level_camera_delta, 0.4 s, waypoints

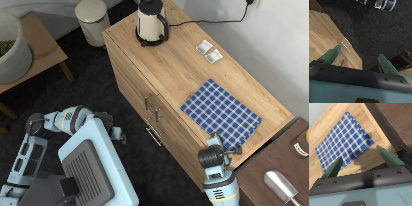R 275 1160 302, 44 80 40, 36 26 -90, 110. L -210 1160 334, 0 100 0, -99 0 12, 110. Camera 1767, -2 92 40, 100 2 0

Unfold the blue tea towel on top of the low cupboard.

R515472521486466465500 L500500500
